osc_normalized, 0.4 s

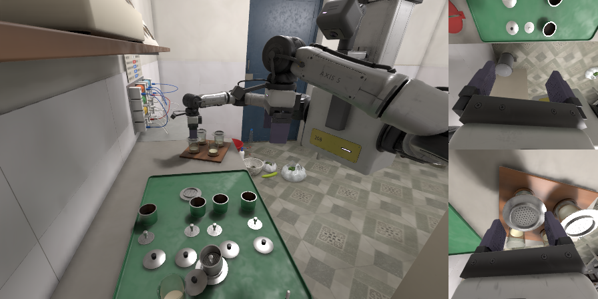R 462 -550 926, 0 0 -100, -33 -94 0, 72. L 475 71 1153, 0 0 -100, -52 -86 0, 94. Base. Camera 825 437 1329, -44 -79 -43, -88 48 2

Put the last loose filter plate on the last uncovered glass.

[0.154, 0.367, 0.065, -0.004, -0.003, 0.001, -0.62, 0.000, 0.000, 0.000, 0.000, 0.000, 0.000, -1.00, 0.000, 0.000, 0.000]
